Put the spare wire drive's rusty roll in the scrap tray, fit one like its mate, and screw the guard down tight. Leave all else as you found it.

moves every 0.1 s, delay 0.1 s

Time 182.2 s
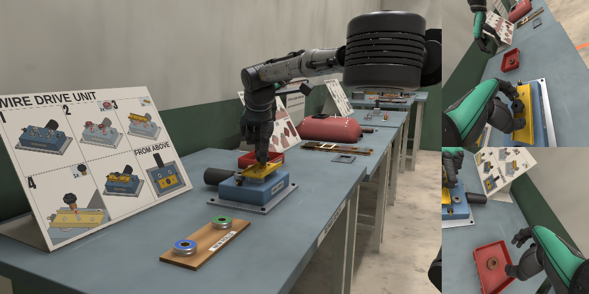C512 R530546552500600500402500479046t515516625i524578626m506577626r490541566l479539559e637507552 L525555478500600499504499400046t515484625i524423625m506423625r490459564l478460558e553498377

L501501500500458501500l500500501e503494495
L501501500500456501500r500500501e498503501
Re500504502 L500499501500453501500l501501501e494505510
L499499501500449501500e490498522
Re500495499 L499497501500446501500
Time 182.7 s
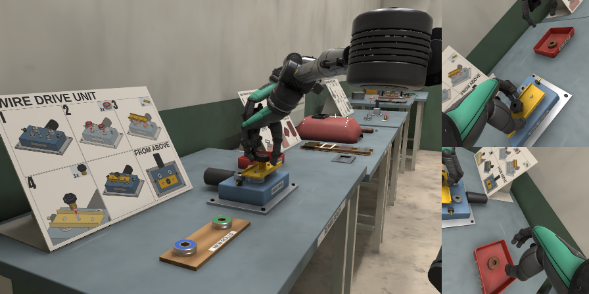C512 R530547552500600500402500479046t515516625i524578626m506577626r490541566l479539559e637508552 L525556478501600500575499434045t515484625i524424625m506423625r490460566l479461559e554497376

L500500500499444500500
L500499500499443500500
L500501500498443500500e491492556
L500500500498443500500e495495556
L500500501498443500500e499496554
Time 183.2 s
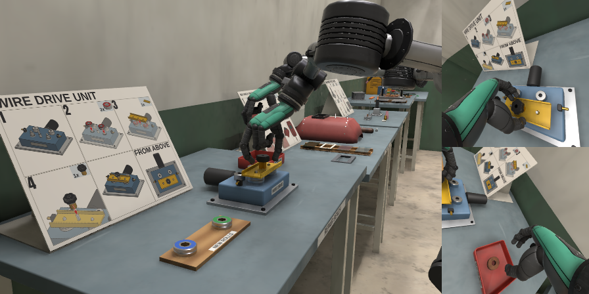C512 R530546552500600500402500479046t515516625i524578626m506577626r490541566l479539559e637507552 L525555478501600502596499529045t515484625i524424625m506423625r490460566l479461559e548492397

L502500500498443500500e505487552
L502499499498449500500e508483544
Re499500500 L501498499499460500500e509487533
L500499500499474500500e506493521
L499498501499488500500e504496510
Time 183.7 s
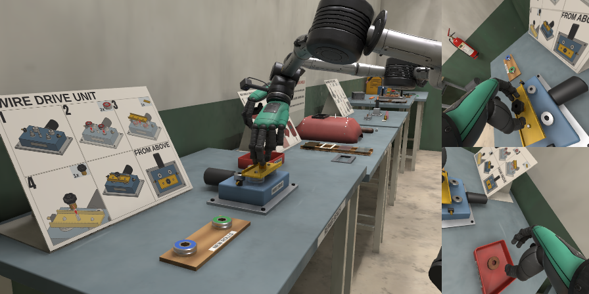C512 R531547552500600500402500479046t515516625i524578626m506577626r490541566l479539559e637507551 L525556478500600500540500592045t515484625i524424625m506423625r490460566l479461559e550487420

hold
hold
hold
hold
L500500499500502500500t500497500i500502500m500502500
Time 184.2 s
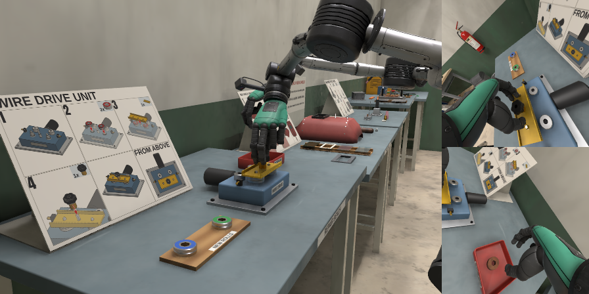C512 R530546552500600500402500479046t515516625i524578626m506577626r490541566l479539559e637507552 L525555478500600500534500594045t515484625i524424625m506423625r490460566l479461559e551486423

L500500499500504500500t500492500i500507500m500508500
L501500500500506500500t500488500i500511500m500512500
L501500500500510500500t500498500i500502501m501502500
L500499500500521500500t501487497i499505499m500505498r500500499l500500499
L500499499500532500500t503471490i498512496m500512495r500500497l500500498
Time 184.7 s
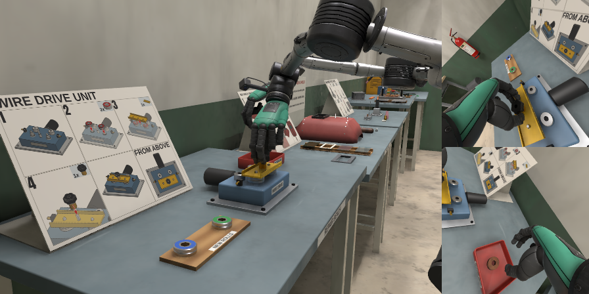C512 R530546552500600500402500479046t515516625i524578626m506577626r490541566l479539559e637507552 L525555478500600500546500589031t515476625i524431626m506431626r490460566l479461559e551485422

L500500499501544500500t505455478i497523491m499522490l500500497e499490469
L500500499501554500500t505455476i498523491m499522489r500500497e500490459
L500499499500559500500i498523492m499522490r500500497l501499497e501495450
L499499499500560500500r500500497e502504445
L499500499500560500500t503458479i496521493m500520491r500500497l501499498e503517440
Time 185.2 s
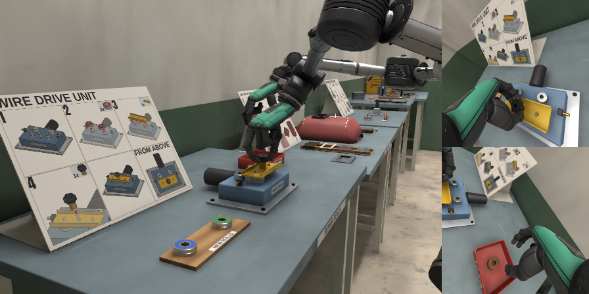C512 R531546552500600500402500479046t515516625i524578626m506577626r490541566l479539559e637507552 L526556478500600500598500520023t517471624i525434625m504434624r490460562l479460555e551481404

L499500499501559500500t502461481i497519493m501518492r500500497l500500498e506523441
L499500499501557500500t501466485i497517495m502516494l500500498e508524450
L499500499501554500500t500470488i498515495m502513495r500499497l500500498e510517462
L500500500501549500500t500473490i498513496m501512495
L500500500501545500500t499476491i498512496m500511495l500499499
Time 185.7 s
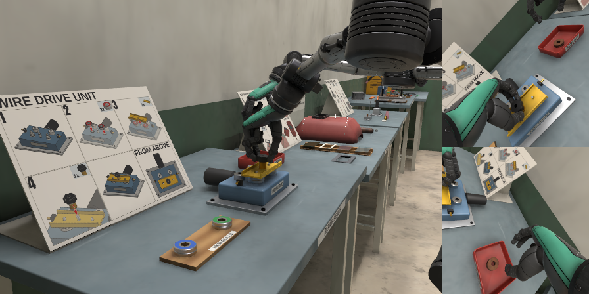C512 R530546551500600500402500479046t515516625i524578626m506577626r490541566l479539559e637507552 L525556478500600499569499427024t516472624i524433625m506434625r490459557l479460552e554490379

L499500500501542500500t499478493i498511497r499499499
Re500500499 L500500500501541500500t501475491i498512496m500512495e497514500
Re500500498 L500500500500542499500t501472489i498513496m500513495r500499499l500499499e493516508
L499500500500544499500t502470489m500514495r500498499e491513516
L499500500500549500500t502467487i497515495m500516494e489509525
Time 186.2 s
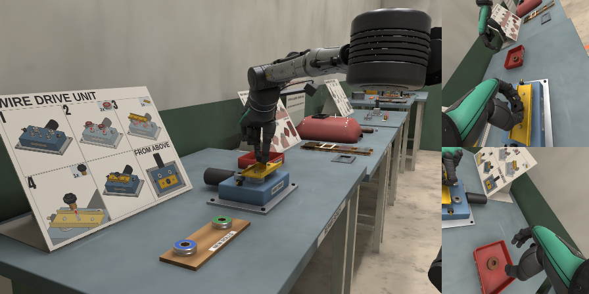C512 R530546552500600500402500479046t515516625i524578626m506577626r490541566l479539559e637508552 L525556478500600499499499400024t515472624i524434625m505433624r490458556l478459551e554497376

L500500500500554500500t503466486i497516495e486507537
L500500501500557500500t502467486e486506547
L500500501500559499500t502468487e488505555
L500500501500560500500t502469487i498515495e492502560
L501500501500559500500t502470488m500515494e497502560
